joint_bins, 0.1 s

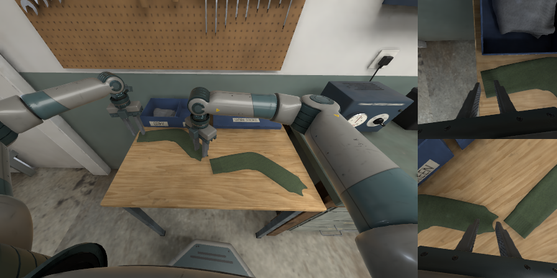R joints 85 7 -88 99 -97 91 -49, 525 92 35, 2 3 -100, -62 -78 -4, 42. L joints 85 61 -86 94 89 -88 46, 612 430 34, 1 -4 -100, 20 -98 4, 35. Torso joints 606. Base. Head 6 46. Camera 135 12 531, 68 8 -73, 11 -99 0

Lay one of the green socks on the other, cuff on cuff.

128 128 128 128 128 128 128 84 128 128 128 128 128 128 128 61 128 128 128 128 128 128
